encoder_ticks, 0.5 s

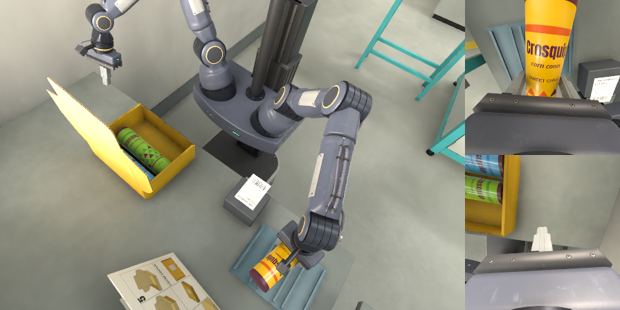R joints 28 7 7 103 -13 50 -32, 427 -382 162, 25 6 -97, 25 -97 0, 0. L joints 24 31 -1 65 -18 77 -33, 497 479 152, -2 -1 -100, -19 -98 1, 66. Torso joints 436. Base. Camera 785 397 927, -47 -26 -84, -62 77 11
2366,2127,2124,3226,1899,2622,1685,0,2323,2402,2032,2793,1844,2919,1671,66,436,0,0,2048

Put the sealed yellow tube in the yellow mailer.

2366,2127,2124,3225,1900,2621,1684,0,2202,2331,2082,2988,1806,2872,1689,58,436,0,0,2048
